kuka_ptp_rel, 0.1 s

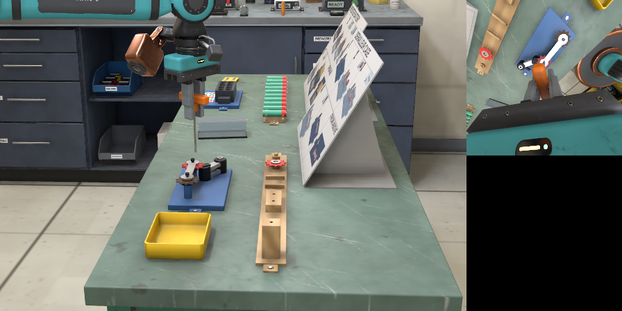R joints -20 -1 95 0 86 -120, 615 200 168, 0 0 -100, -64 -77 0, 16. Camera 786 -1182 556, -6 94 -33, 100 6 -1

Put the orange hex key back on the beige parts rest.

PTP_REL {A1 2.25, A2 0.50, A3 -0.66, A4 0.05, A5 0.18, A6 1.07}
GRIP(0.0)
